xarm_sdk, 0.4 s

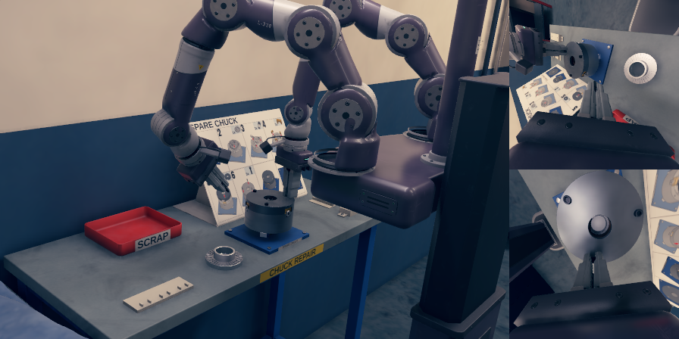R 354 -35 123, 0 0 -100, 99 -15 0, 8. L 375 208 191, 2 -71 -71, -2 71 -71, 4. Base. Camera -486 1050 616, 64 -71 -30, -73 -68 7
right.set_servo_cartesian([354.3, -35.3, 123.4, 179.8, 0.1, 81.2])
right.set_gripper_position(76)
left.set_servo_cartesian([374.6, 208.1, 190.6, -135.1, 0.0, -178.3])
left.set_gripper_position(39)
base.move(0.0, 0.0, 0.0)

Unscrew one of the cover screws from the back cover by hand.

right.set_servo_cartesian([354.2, -35.3, 123.8, 180.3, -0.1, 134.4])
right.set_gripper_position(0)
left.set_servo_cartesian([374.4, 208.1, 190.8, -135.1, 0.0, -178.4])
left.set_gripper_position(0)
base.move(0.0, -0.1, 0.0)
